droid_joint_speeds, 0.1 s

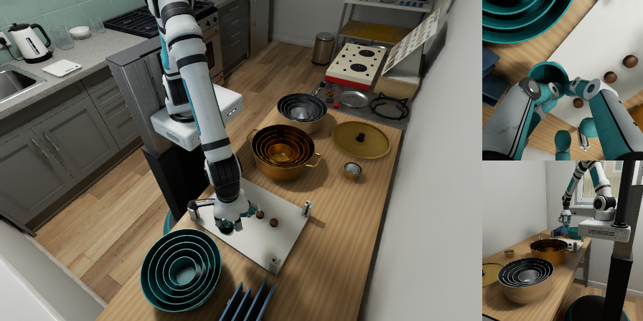R joints 30 20 120 4 41 -114, 449 -214 173, 0 5 -100, 16 99 5, 29, tips 0 -13 146, 14 -4 147, 16 22 108, -16 22 108, -15 -4 147. Torso joints 763. Base. Camera 706 -472 835, -43 52 -74, 79 61 -3

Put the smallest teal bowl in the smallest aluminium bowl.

[-0.52, -0.03, 0.07, 0.02, -0.06, 0.50, 0.92, 0.000, 0.000, 0.000, 0.000, 0.000, 0.000, 0.000, 0.000, 0.000, 0.000, 0.000, 0.000, 0.000, 0.000, 0.000, 0.000, 0.000, 0.000, 0.00]
